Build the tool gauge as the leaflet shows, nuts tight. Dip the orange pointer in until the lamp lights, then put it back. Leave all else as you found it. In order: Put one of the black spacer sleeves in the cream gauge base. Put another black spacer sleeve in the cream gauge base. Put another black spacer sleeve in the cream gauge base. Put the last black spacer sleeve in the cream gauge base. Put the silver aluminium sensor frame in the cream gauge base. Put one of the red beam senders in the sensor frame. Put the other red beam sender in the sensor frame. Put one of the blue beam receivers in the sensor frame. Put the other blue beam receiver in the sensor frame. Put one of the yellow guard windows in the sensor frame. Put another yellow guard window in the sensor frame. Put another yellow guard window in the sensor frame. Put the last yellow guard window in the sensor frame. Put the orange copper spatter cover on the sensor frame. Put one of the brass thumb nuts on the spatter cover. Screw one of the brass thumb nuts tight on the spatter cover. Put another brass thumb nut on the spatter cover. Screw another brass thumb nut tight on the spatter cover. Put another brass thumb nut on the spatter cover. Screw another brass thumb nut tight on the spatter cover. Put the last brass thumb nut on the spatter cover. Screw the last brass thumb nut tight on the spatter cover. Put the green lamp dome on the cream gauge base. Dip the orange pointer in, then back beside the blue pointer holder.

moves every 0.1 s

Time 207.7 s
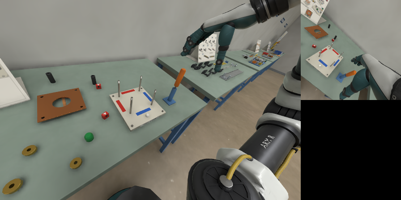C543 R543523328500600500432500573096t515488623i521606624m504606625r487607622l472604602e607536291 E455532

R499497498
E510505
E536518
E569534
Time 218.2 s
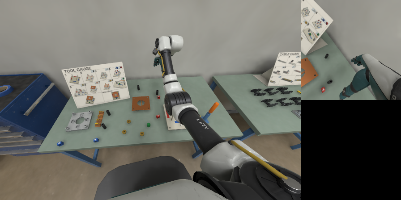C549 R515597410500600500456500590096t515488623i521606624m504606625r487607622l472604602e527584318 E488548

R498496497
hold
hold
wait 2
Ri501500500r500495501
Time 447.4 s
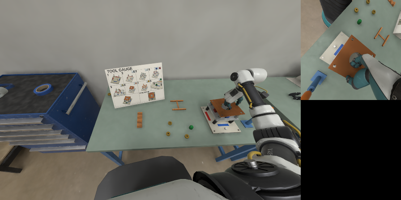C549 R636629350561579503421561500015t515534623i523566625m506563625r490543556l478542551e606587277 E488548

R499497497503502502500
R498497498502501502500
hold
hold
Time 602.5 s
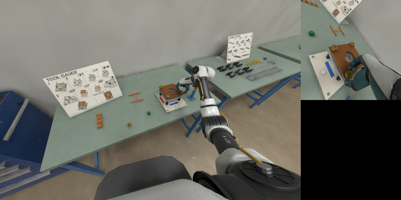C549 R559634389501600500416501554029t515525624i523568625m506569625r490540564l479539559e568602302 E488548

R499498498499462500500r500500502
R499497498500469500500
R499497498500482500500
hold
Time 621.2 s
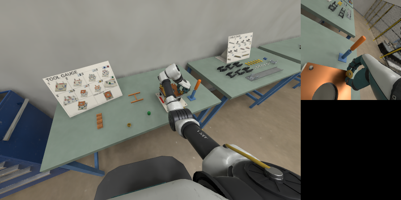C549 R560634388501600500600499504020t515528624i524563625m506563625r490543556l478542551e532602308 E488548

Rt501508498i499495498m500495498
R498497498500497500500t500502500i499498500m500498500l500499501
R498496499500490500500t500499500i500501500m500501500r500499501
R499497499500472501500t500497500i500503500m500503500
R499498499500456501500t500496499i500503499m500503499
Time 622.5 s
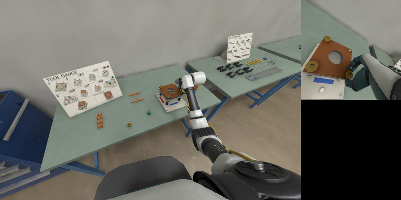C549 R559634389501600499484501599029t515525624i524569625m506569625r490539562l478540556e561615292 E488548

R500498498500445501500r500501504l501499503
R500497499500450501500
R500497499500469502500
hold
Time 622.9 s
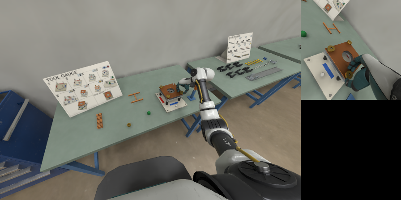C549 R559634389501600500427500569029t515524624i524569625m507569625r490540565l479539559e569606298 E488548

hold
hold
hold
hold
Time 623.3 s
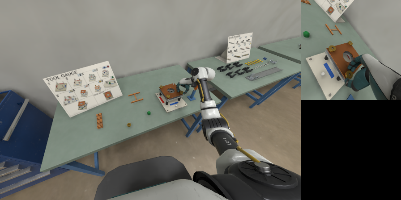C549 R559634389500600500426500568029t515525624i524569625m507569625r490540566l479539559e570606298 E488548

R500499499
R500499499
R500499499500500499500
hold
hold
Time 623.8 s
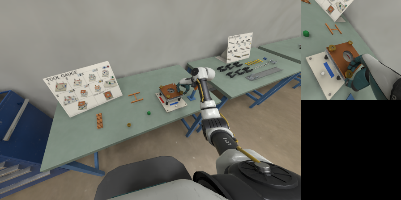C549 R559634389501600500426500568029t515525624i524569625m507569625r490540566l479539559e570606298 E488548

Rt500504500i500496500m500495500
R498499499500501501500
R498499499500502501500t500504500i500496500m500495500
R498499498500502500500t500499500i500496500m500495500
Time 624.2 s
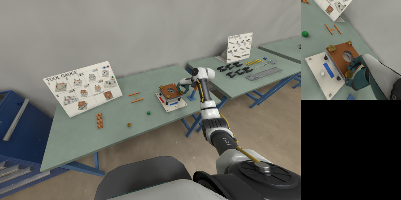C549 R559634389500600500427500569024t515526624i524565625m507565625r490540566l479539559e570606298 E488548

R498498498500503500500i500496500m499500500
R499499498500506500500t500502500i499500500m500499499
R500499498500522500500t502517496i499496499m500493497r500501499l500500499
R500498499500539499500t503529490i498490496m500487494r500500497l500500497
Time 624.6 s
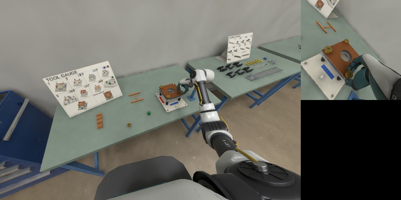C549 R559635389500600499443500582021t515528624i524563625m507564625r490540565l479539559e569608295 E488548

R499498499500548500500t503528490i498488496m499486494r500500497l501500497
R498498499501550500500t504529489i498486495m499484493r500500497
R498498499501550499500t505532487i498485494m499483492r500500497l501501498
R499498499500546499500t505533486i497484494m499482492l500500498
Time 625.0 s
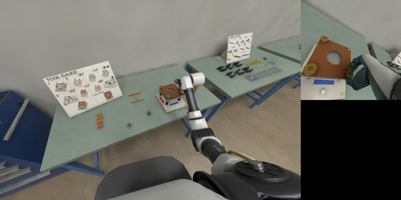C549 R559635389500600500509500600019t513529624i524562625m507564625r490540561l479540555e559617291 E488548

R499497499500531499500r500500497l500500498
R499497499t506533486l500500498
hold
R500497499500500500500t507530488i498486495m499483493r500501498l500501498
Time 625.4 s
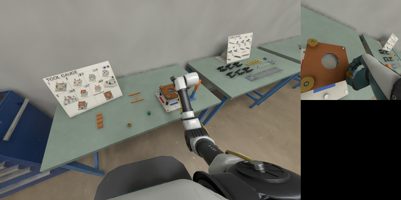C549 R559635389500600500527500596019t513529624i523562625m506564625r490540559l479540553e552618291 E488548

Rt507533486i498484494m499482492
hold
R499498499500510500500r500501499l500501499
R499498499500526500500
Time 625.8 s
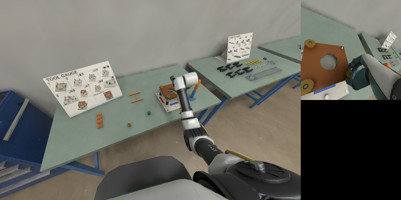C549 R559635389500600500536500593018t514529624i524562625m504562625r490541557l478541551e551618292 E488548

R499498499500530500500
R498497499500518499500r499501499
R499497499500506499500
hold
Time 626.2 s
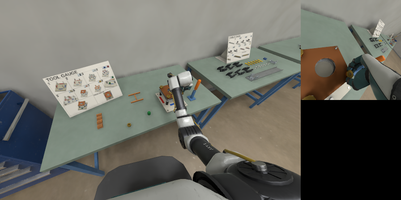C549 R559635389500600500556500583018t513529624i524562625m504563625r490542556l478542551e545617294 E488548

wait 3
R499497498
R499496498
hold
hold
R499497498500518500500
R499497498500533500500
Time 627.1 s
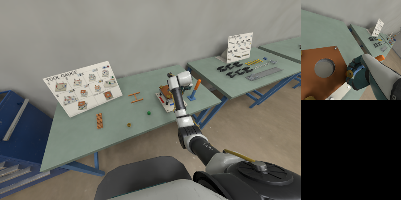C549 R559635389500600500562500578018t513529624i524562625m504563625r490542556l478542551e543616294 E488548

R498496499500527500500t508533486i497484494r500501500
hold
hold
hold
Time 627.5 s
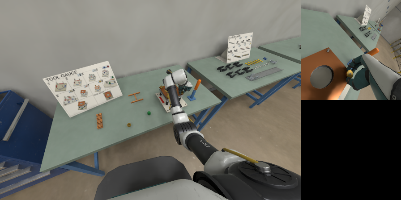C549 R559635389500600500579500562018t512530624i525562625m504563625r490543556l478542551e539614297 E488548

R499497498500518500500
R499497498500533500500t510533485i496484493m501482491
R499496498500527499500
hold
